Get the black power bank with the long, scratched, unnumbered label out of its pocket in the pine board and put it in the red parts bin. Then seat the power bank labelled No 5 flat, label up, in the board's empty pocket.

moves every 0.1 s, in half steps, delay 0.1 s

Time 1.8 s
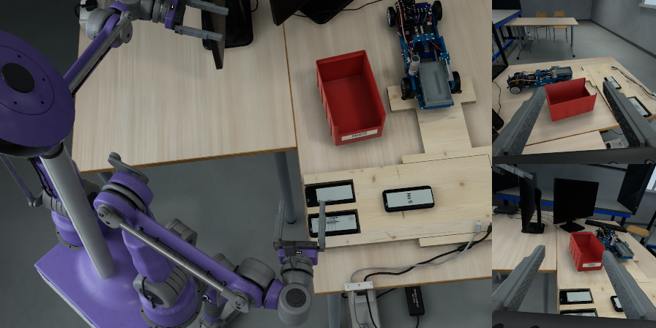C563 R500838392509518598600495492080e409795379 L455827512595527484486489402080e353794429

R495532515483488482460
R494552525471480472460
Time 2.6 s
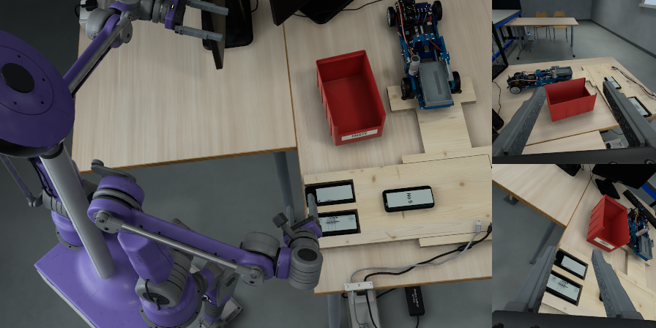C563 R498866403496563577581457539036e404794376 L455827512595527484486489402080e353794429

R506582521453468455500
R511580518453468455500
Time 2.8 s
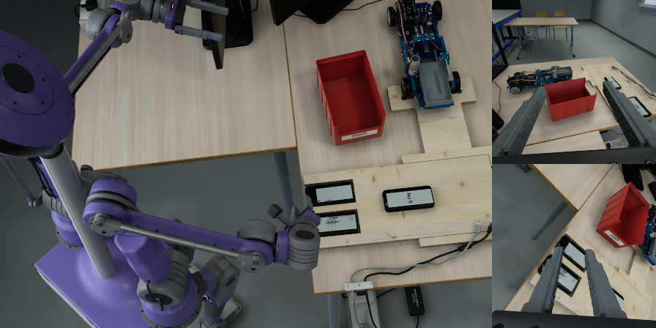C563 R498875406499576565568452556031e401794374 L455827512595527484486489402080e353794429

R514578515453468455500
R517574512453470455500
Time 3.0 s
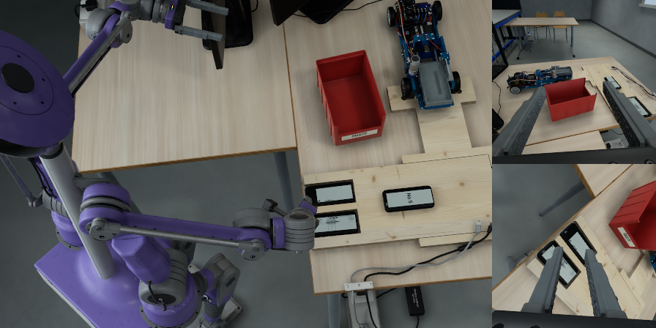C563 R500884408506586551551454572031e399794371 L455827512595527484486489402080e353794429

R518572508453470455500
R522568505453468455500
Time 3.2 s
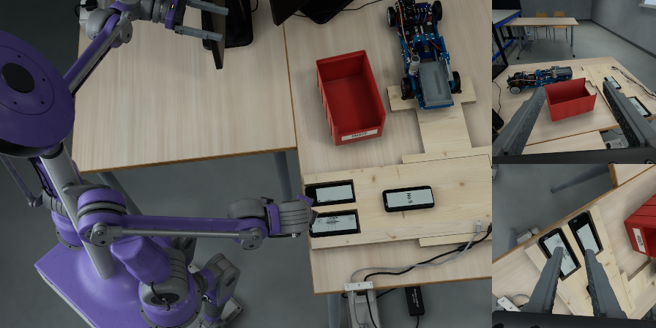C563 R501892409515592537535460585031e399794368 L455827512595527484486489402080e353794429

R526566504453468455500
R528562503455470458500
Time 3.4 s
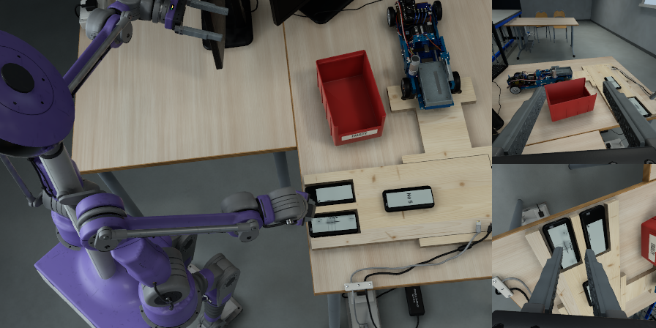C563 R504900409527593523517471594031e402794366 L455827512595527484486489402080e353794429

R527556500458472461500
R521542499468478469500
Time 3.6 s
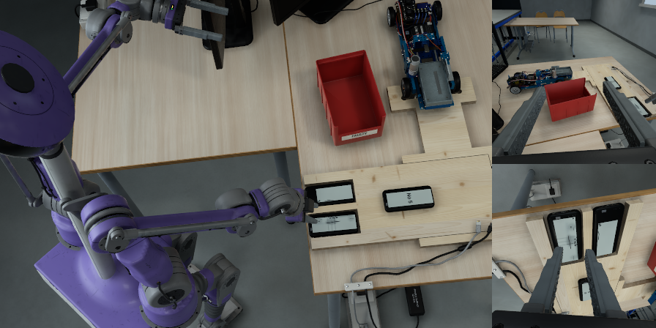C563 R507907410540591512503486599031e408793367 L455827512595527484486489402080e353794429

R515526499478484478500
R509512499489492490500
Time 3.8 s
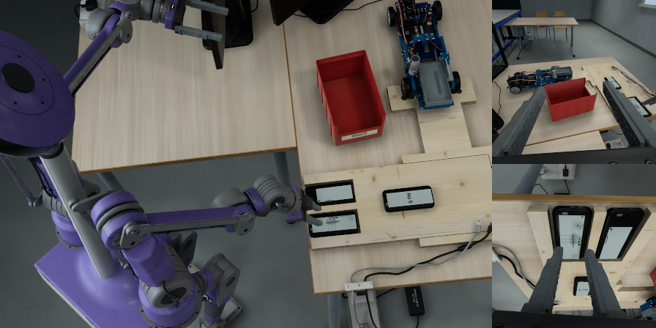C563 R509911410549587506494496600031e412793368 L455827512595527484486489402080e353794429

hold
R499500497500500500500
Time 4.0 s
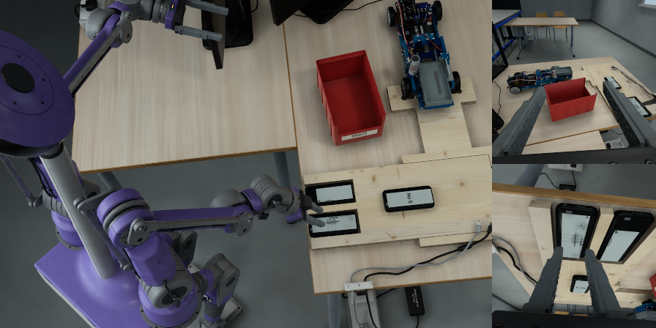C563 R510912410551586504492500600031e413793369 L455827512595527484486489402080e353794429

hold
R502502501
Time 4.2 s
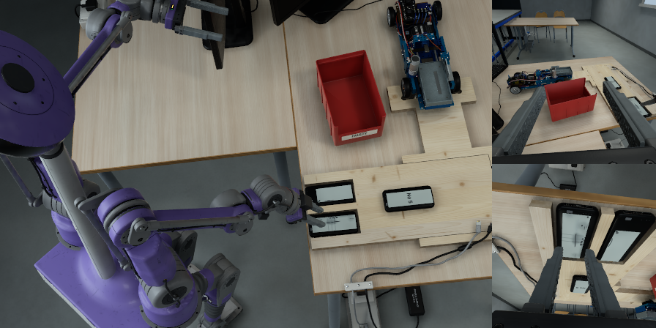C563 R510912410552586504492500600031e413793368 L455827512595527484486489402080e353794429

R514510502
R529520501
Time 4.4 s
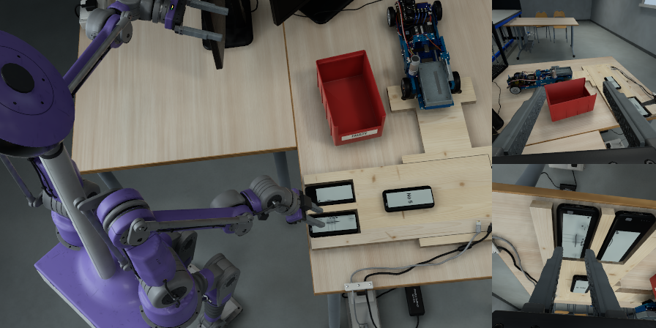C563 R510912410552586505492500600031e414793370 L455827512595527484486489402080e353794429

R544532502500502500500
R552538502
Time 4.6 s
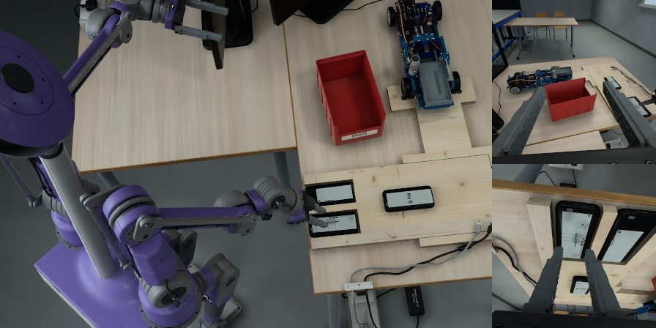C563 R514915410552586505492500600031e421794374 L455827512595527484486489402080e353794429

R541534503
R525528502
